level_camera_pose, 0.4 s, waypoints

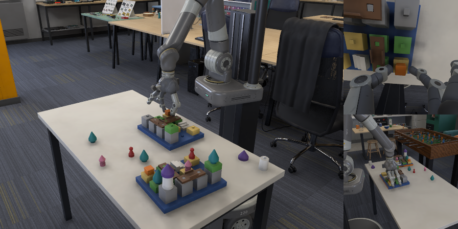R -16 612 1386, 0 100 0, -64 0 77, 42, tips 0 -34 176, 30 123 158, 0 31 178, -30 124 158. Base. Camera 684, 0 42 91, 100 0 0
R496653597500600500436500577042t500500500i500500500m500500500r500500500 B500500500

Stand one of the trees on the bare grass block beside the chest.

R496649596500600500436500577049t500496500i500502499m500504500r500501499
